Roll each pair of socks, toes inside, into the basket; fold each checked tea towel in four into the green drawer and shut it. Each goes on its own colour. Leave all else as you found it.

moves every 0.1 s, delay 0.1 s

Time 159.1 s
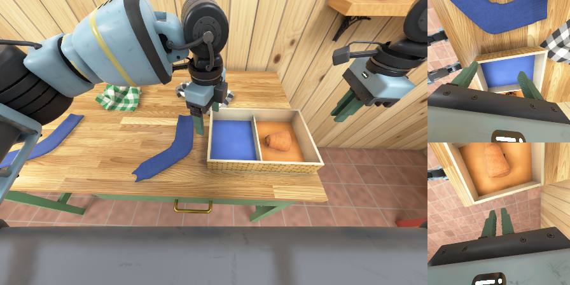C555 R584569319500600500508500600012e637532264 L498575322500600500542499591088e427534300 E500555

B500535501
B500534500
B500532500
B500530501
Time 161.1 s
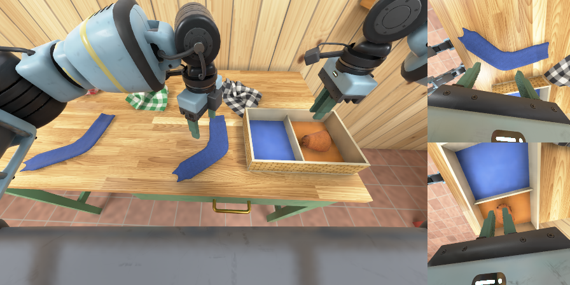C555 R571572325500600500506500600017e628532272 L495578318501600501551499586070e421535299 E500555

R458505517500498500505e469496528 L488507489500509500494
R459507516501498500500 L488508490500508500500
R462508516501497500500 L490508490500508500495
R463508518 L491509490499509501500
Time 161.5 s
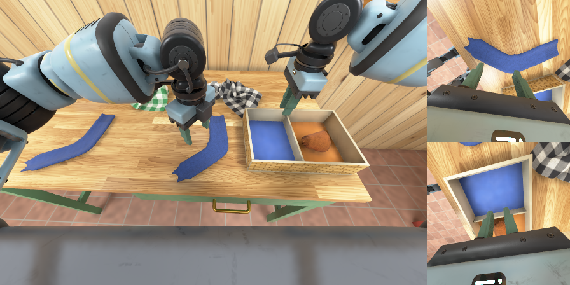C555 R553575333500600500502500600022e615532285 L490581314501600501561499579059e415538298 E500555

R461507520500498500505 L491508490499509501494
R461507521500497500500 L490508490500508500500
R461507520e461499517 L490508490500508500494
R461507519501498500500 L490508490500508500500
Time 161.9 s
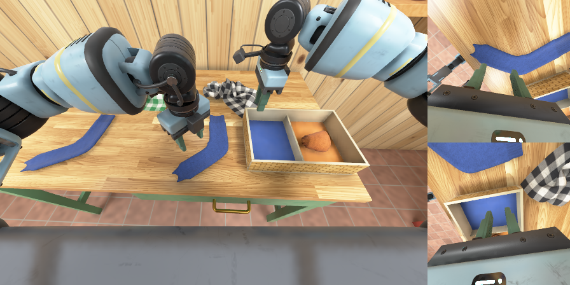C555 R536578342500600500499500600027e599533294 L485585309500600500571500570047e411540297 E500555

R461507519501498500505 L490508491500508500495
R463510517501498500500 L489510491500508500500
R467514514501498500500 L490513491500507500500
R473522512 L492519492
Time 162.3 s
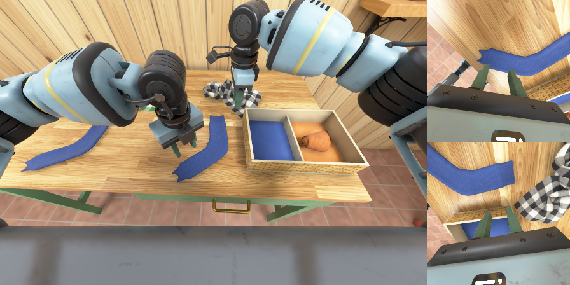C555 R520582349501600500496500600032e581534300 L481589305500600501579500561042e406543295 E500555

R477529511 L494524493
R480534510 L496525493
R481536509e476516501 L497526493
R482539510e473517500 L497528493
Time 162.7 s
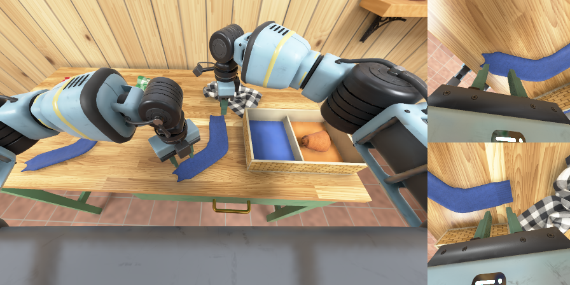C555 R510595354501600500495500600032e568540302 L479599302500600500580500560042e402548293 E500555

R483537510e471518498 L497526493
R489523506 L498516495
R496508502 L500506498
R500500501 L501501500
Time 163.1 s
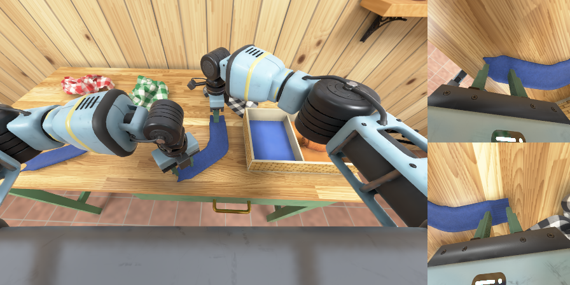C555 R504607357501600500495500600032e557547301 L478608300500600500580500560042e401553291 E500555

hold
hold
hold
R501501500 L500501500
R502504500 L500503500
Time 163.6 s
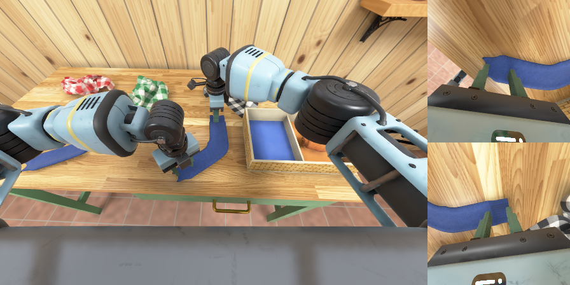C555 R504607357500600501495499600032e557547301 L478608300500600500580500560042e401554291 E500555

R502506500 L499505500
R501506499 L499505500
R501505499 L500504500
R501505499 L500504501
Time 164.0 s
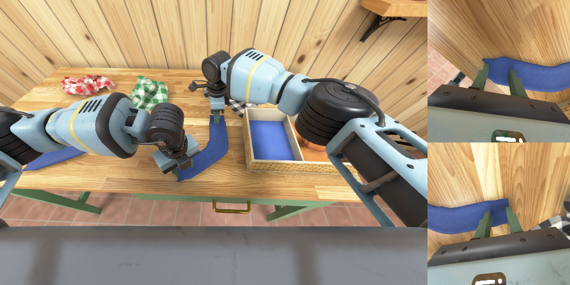C555 R505610357500600501495499600032e557548301 L477610300500600500580500560042e401554291 E500555

R501505500 L500504501
R500506500 L500504500
R500506500 L500505500
R500500500 L500500500
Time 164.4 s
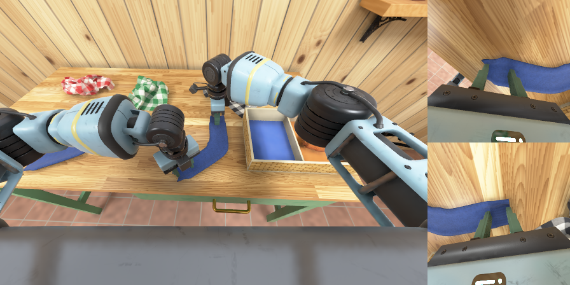C555 R505611357500600501495499600032e558549301 L477611300500600501580499560042e401555291 E500555

hold
hold
hold
hold
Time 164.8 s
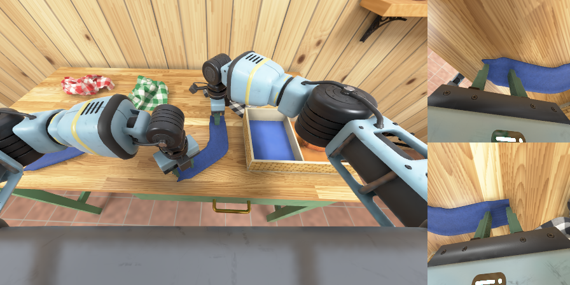C555 R505611357500600501495499600032e558549301 L477611300500600501580500560042e401555291 E500555

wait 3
R500501500 L500501500
R500502500 L500502500
hold
R500503500499500500495 L501502500499500500494
R500503499 L501502501
R500503498500500500490 L502503502500500500494
R500503498500500500490 L502503502
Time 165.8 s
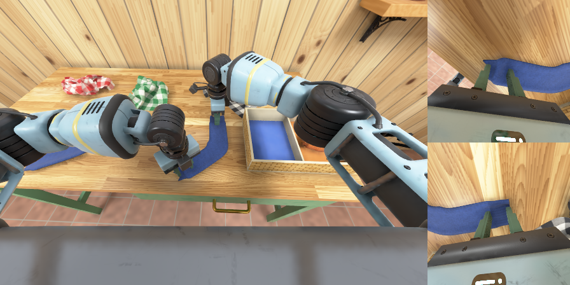C555 R505611357500600500495500600032e557549301 L478611300500600500580500560036e401555291 E500555

R500503498500500500490 L502502502500500501495
R501503498499500500494 L502502502
R501503498499500500492 L502503502499500500495
R501503498 L502503502
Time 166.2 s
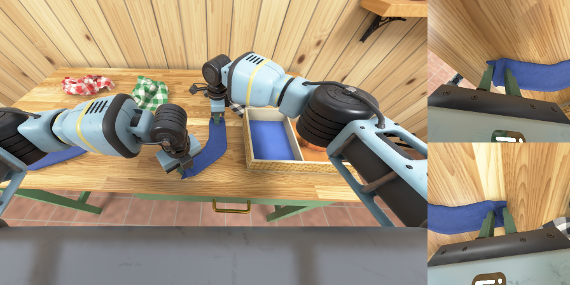C555 R505611356500600501495499600020e558549301 L479611301500600501580500560025e402555292 E500555

R501503498500500500497 L502502502500500500495
R501503498 L503502502
R501503498499500500497 L502502502500500500495
R501503498 L502503502
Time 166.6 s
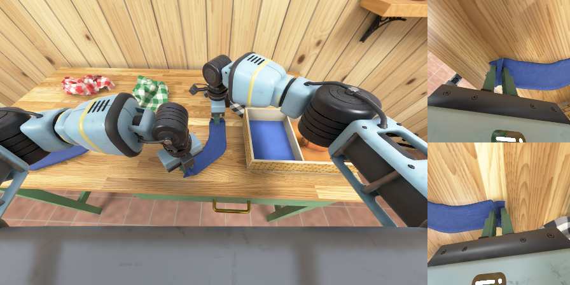C555 R505611355500600501495499600012e560549301 L480611302500600500580500560015e403556292 E500555

R500503498500500500497 L502503502500500500497
R500503497 L502502503
L502502503500500500495
R501504498 L502503503
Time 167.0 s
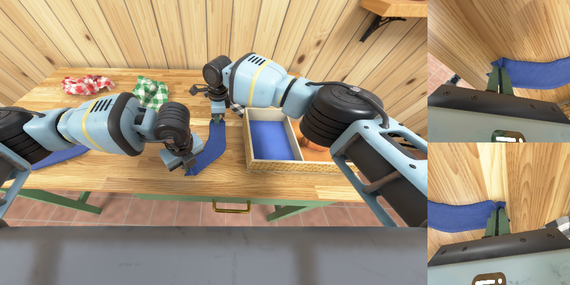C555 R505611354500600501495499600004e561549301 L481611302500600500580499560005e404556293 E500555

R501503498 L502503502
R501503498499500500490
L501502501
hold
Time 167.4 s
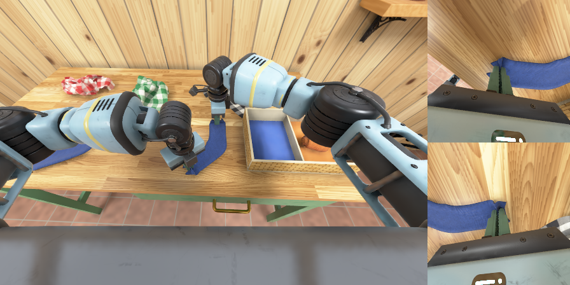C555 R505611354500600501495499600003e561549301 L481611303500600501580499560003e405556293 E500555

hold
R500502499 L500501500
R500495499 L500493501499500501500
R501485499 L500484501
R501478500 L501478501
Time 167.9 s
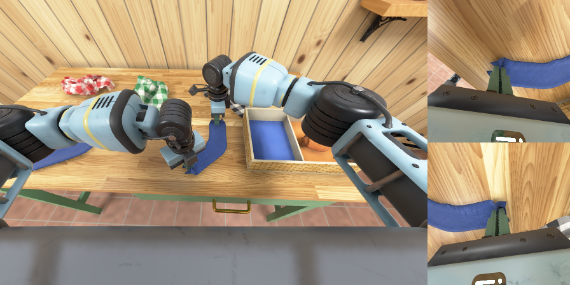C555 R505610353500600500495500600003e562549301 L481609303500600500580500560003e405555293 E500555

R500475500 L501475500
R499472500499500499500 L500473500
R500469501 L499470500
R499468500 L499468499
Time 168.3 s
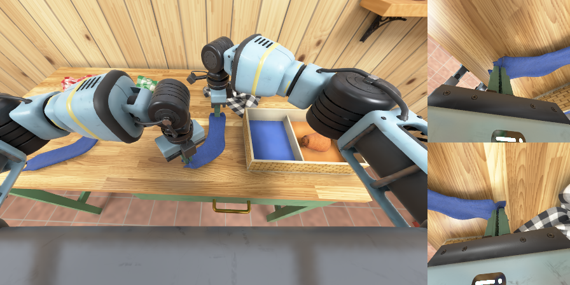C555 R505598353500600500495500600003e562544301 L482598303500600500580500560003e405550294 E500555

R499467500e499480499 L499466499
R499465500 L499466499
R500467500 L500469498
R500480500 L501481499
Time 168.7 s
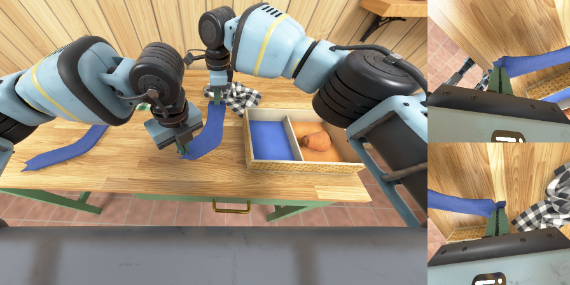C555 R505583353501600500495500600003e561536301 L481583303500600500580500560003e406542295 E500555

hold
hold
L499501500
hold
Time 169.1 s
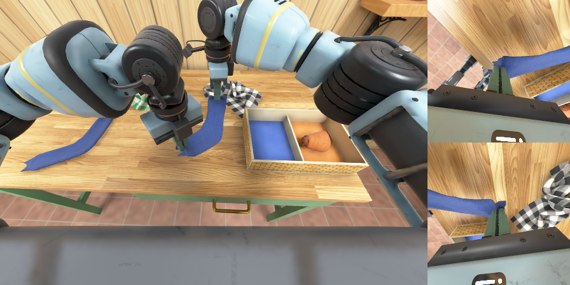C555 R505580353501600500495500600003e560533301 L481580302500600500580501560003e406540295 E500555

hold
B500501500
B500504500
B500507500
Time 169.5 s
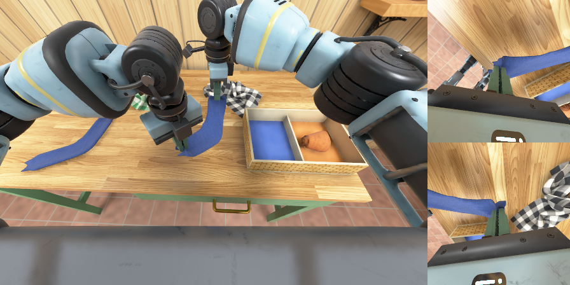C555 R505580353501600500495500600003e560533301 L481580302500600500580501560003e406540295 E500555

B500510500
B500513500
L500500500 B500515500
B500518501
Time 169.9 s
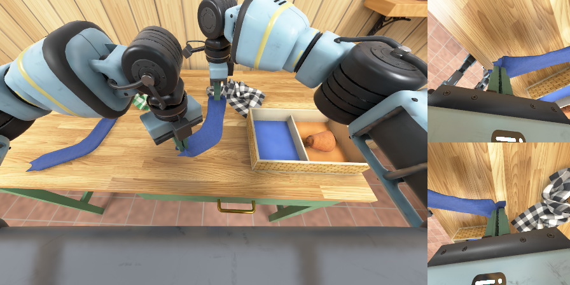C555 R505580353501600500495500600003e561533301 L481580302500600500580501560003e407540295 E500555

B500520501
B500523500
B500525500
B500527501
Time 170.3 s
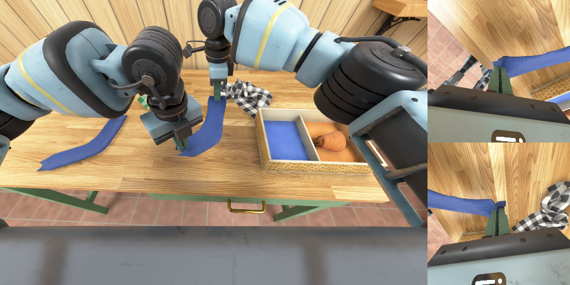C555 R505580353501600500495500600003e561533301 L481580302500600500580501560003e408540295 E500555

B500529501
B500531500
B500533500
B500534501
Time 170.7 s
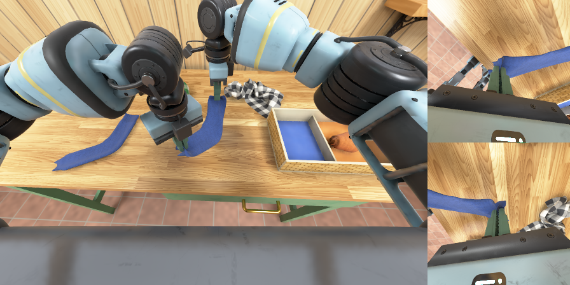C555 R505580353501600500495500600003e562533301 L481580302500600500580501560003e408540295 E500555

B500536501
B500537501
B500538501
B500538501
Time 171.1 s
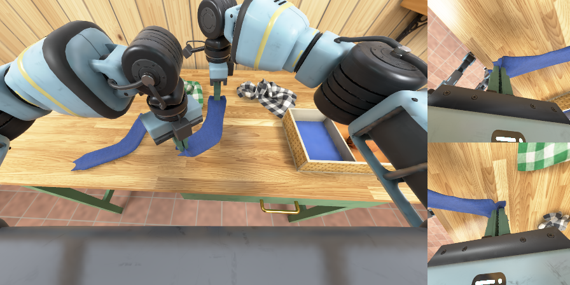C555 R505580353501600500495500600003e562533301 L481580302500600500580501560003e408540295 E500555

B500539500
B500540500
B500539501
B500539501
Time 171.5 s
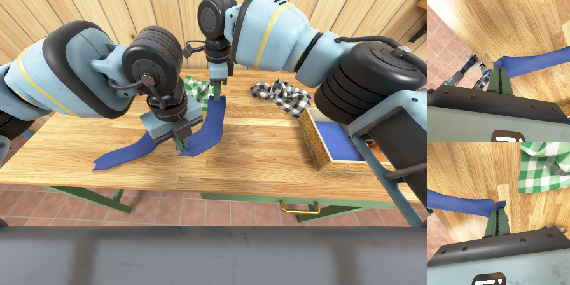C555 R505580353501600500495500600003e562533301 L481580302500600500580500560003e409540295 E500555

B500539501
B500539501
B500539501
B500538501
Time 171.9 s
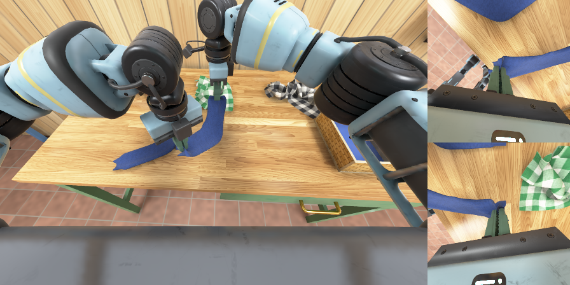C555 R505580353501600500495500600003e562533301 L481580302500600500580500560003e408540295 E500555

B500536500
B500535500
B500534501
B500532501
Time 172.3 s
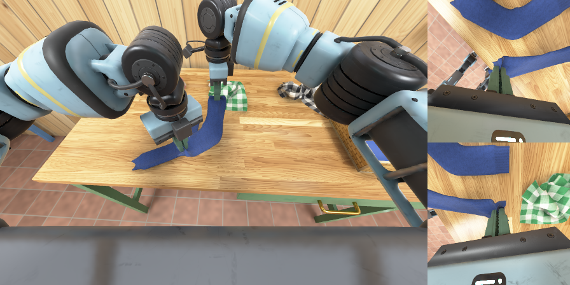C555 R505580353501600500495500600003e562533301 L481580302500600500580500560003e408540295 E500555

B500530501
B500528500
B500526500
B500524500
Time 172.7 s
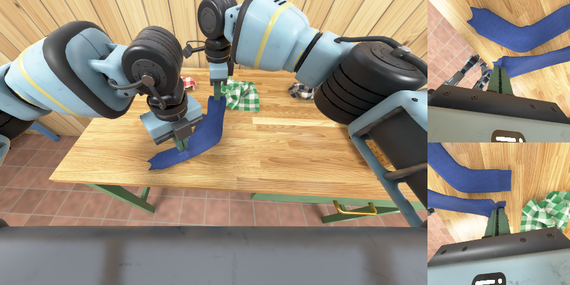C555 R505580353501600500495500600003e562533301 L481580302500600500580500560003e408540295 E500555

B500522501
B500519501
B500517500
B500514500
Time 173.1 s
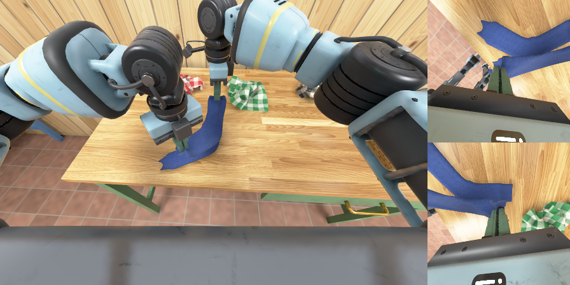C555 R505580353501600500495500600003e561533301 L481580302500600500580500560003e407540295 E500555

B500511500
B500508500
B500506500
hold
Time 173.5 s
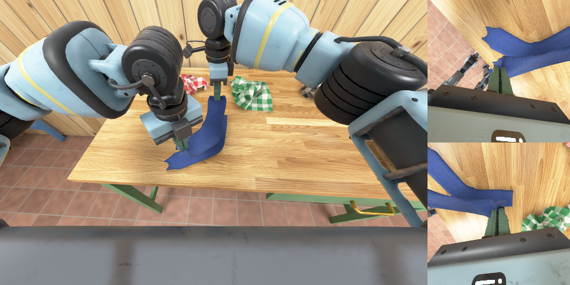C555 R505580353501600500495500600003e561533301 L481580302500600500580500560003e407540295 E500555

hold
hold
hold
hold
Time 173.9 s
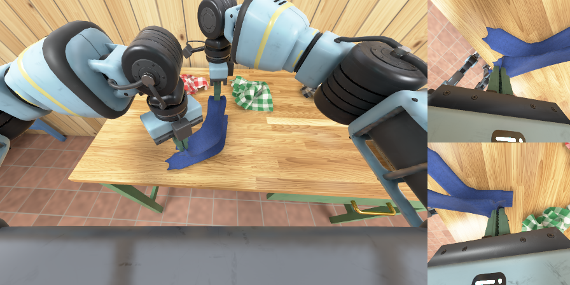C555 R505580353501600500495500600003e560533301 L481580302500600500580501560003e406540295 E500555

hold
hold
hold
hold
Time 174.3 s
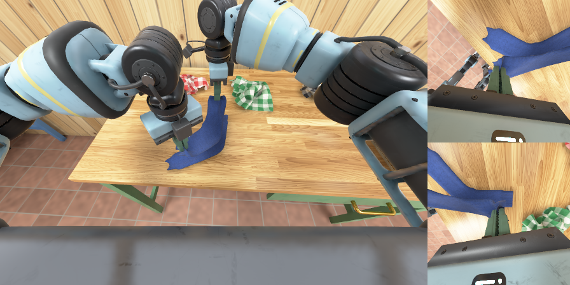C555 R505580353501600500495500600003e560533301 L481580302500600500580500560003e406540295 E500555

hold
R506505499500503500500 L501504501500503500500
R511509497500505500500 L502509502500507500500
R514510496500506500500 L503511502500508500500
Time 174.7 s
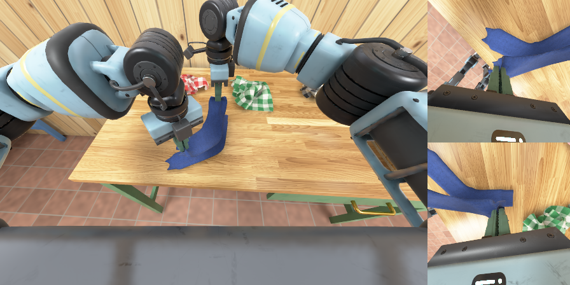C555 R507582353501600500498500600003e562534301 L482581303500600500582500557003e407540295 E500555

R514509497500506500500 L503510502500508500500
R514509497500506500500 L502509502500508500500
R514509497500506500500 L502509502500508500500
R513509497500506501500 L502509503500508500500
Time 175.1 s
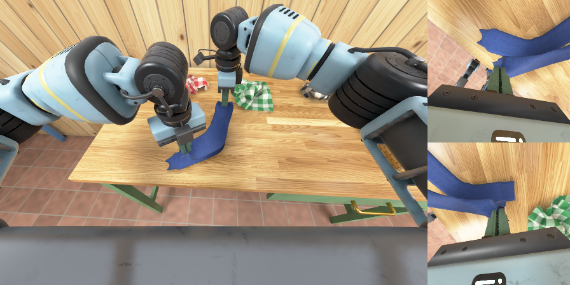C555 R512586351501600500507500600003e569537301 L483586304500600500589500547003e407543295 E500555

R511509497500506501500 L502509503500507500500
R506511499500504500500 L499511503500504500500
R501513501 L496512503
R494514504 L492513505
